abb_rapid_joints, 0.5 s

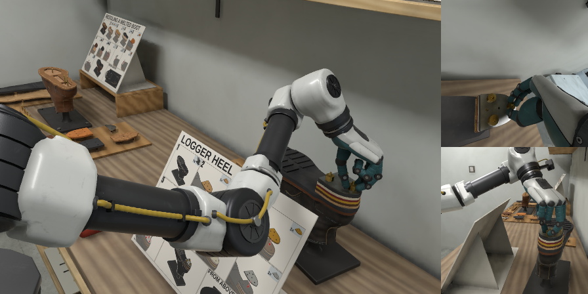R joints 42 40 68 -4 -98 63, 472 -635 237, 1 0 -100, 3 -100 0, 10, tips 14 34 124, 24 59 125, 6 58 124, -10 41 57, -21 40 51. Torso joints 405. Base. Camera -270 -427 658, 89 9 -44, 12 -99 4
MoveAbsJ [41.7,39.7,68.2,-3.9,-98.5,63.2], vmax, fine, tool0;
g_MoveTo 10.2;
Set_thumb [14.2,33.6,124.3];
Set_index [23.9,59.2,125.0];
Set_middle [5.8,58.4,124.2];
Set_ring [-9.7,41.0,56.9];
Set_little [-21.4,40.4,51.4];
Set_torso [404.9];
Set_base [0.0,0.0,0.0];

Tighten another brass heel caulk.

MoveAbsJ [55.5,33.2,47.0,-19.4,-103.2,81.5], vmax, fine, tool0;
g_MoveTo 0.0;
Set_thumb [17.4,45.6,120.3];
Set_index [22.7,54.4,123.6];
Set_middle [6.4,54.7,122.5];
Set_ring [-10.3,43.6,55.3];
Set_little [-21.7,42.1,50.9];
Set_base [0.0,-0.1,0.0];
